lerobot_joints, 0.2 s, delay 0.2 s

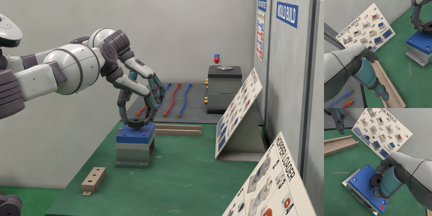R joints -24 115 78 123 75 -75 61, 703 -253 942, -1 0 -100, 100 0 -1, 48, tips 22 23 153, 34 90 154, 9 92 154. L joints 139 39 -84 112 73 -74 51, 751 10 955, 1 0 -100, -91 42 -1, 118, tips 22 11 153, 34 -127 155, 9 -127 155. Torso joints 223. Camera 598 -1798 1381, 12 96 -25, 99 -13 -1
{"right_j1.pos": -24.5, "right_j2.pos": 115.1, "right_j3.pos": 77.7, "right_j4.pos": 123.4, "right_j5.pos": 74.6, "right_j6.pos": -74.5, "right_j7.pos": 61.0, "right_grip.pos": 40, "right_thumb_x.pos": 21.5, "right_thumb_y.pos": 22.9, "right_thumb_z.pos": 153.2, "right_index_x.pos": 34.2, "right_index_y.pos": 90.2, "right_index_z.pos": 154.4, "right_middle_x.pos": 9.3, "right_middle_y.pos": 92.5, "right_middle_z.pos": 154.3, "left_j1.pos": 139.1, "left_j2.pos": 39.2, "left_j3.pos": -83.6, "left_j4.pos": 111.9, "left_j5.pos": 73.2, "left_j6.pos": -74.4, "left_j7.pos": 50.9, "left_grip.pos": 99, "left_thumb_x.pos": 21.7, "left_thumb_y.pos": 11.4, "left_thumb_z.pos": 152.6, "left_index_x.pos": 33.6, "left_index_y.pos": -126.7, "left_index_z.pos": 154.7, "left_middle_x.pos": 9.0, "left_middle_y.pos": -127.1, "left_middle_z.pos": 155.0, "t1.pos": 222.9}

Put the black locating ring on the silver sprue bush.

{"right_j1.pos": -25.2, "right_j2.pos": 114.9, "right_j3.pos": 76.7, "right_j4.pos": 123.8, "right_j5.pos": 73.2, "right_j6.pos": -73.5, "right_j7.pos": 61.6, "right_grip.pos": 28, "right_thumb_x.pos": 23.5, "right_thumb_y.pos": 49.6, "right_thumb_z.pos": 147.2, "right_index_x.pos": 32.6, "right_index_y.pos": 77.7, "right_index_z.pos": 151.6, "right_middle_x.pos": 8.8, "right_middle_y.pos": 79.5, "right_middle_z.pos": 150.4, "left_j1.pos": 139.1, "left_j2.pos": 39.2, "left_j3.pos": -83.6, "left_j4.pos": 111.9, "left_j5.pos": 73.2, "left_j6.pos": -74.4, "left_j7.pos": 50.9, "left_grip.pos": 99, "left_thumb_x.pos": 21.8, "left_thumb_y.pos": 11.5, "left_thumb_z.pos": 152.8, "left_index_x.pos": 33.5, "left_index_y.pos": -125.9, "left_index_z.pos": 154.8, "left_middle_x.pos": 9.0, "left_middle_y.pos": -127.3, "left_middle_z.pos": 155.0, "t1.pos": 222.9}
